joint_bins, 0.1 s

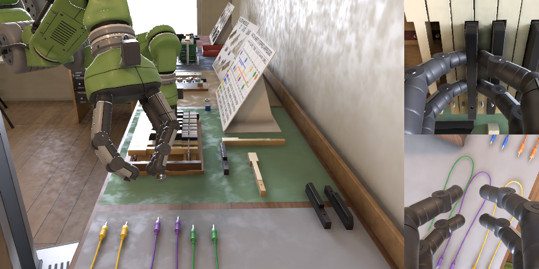R joints 61 -28 89 58 135 109 -108, 286 -652 260, 9 -52 -85, -99 -17 0, 17, tips 19 -16 147, 18 16 146, -18 16 146, -18 -16 147. L joints -44 13 21 72 129 136 66, 414 -127 64, -1 1 -100, 29 96 1, 7, tips 19 11 146, 18 -12 146, -18 -11 146, -18 12 146. Torso joints 762. Base. Camera 250 -1051 486, 25 87 -42, 96 -28 0

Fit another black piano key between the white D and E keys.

128 128 128 128 128 128 128 34 128 128 128 128 128 128 128 128 128 128 128 128 128 128 128 128 128 128 128 18 128 129 128 128 127 128 128 127 128 128 128 128 128 128 128 128
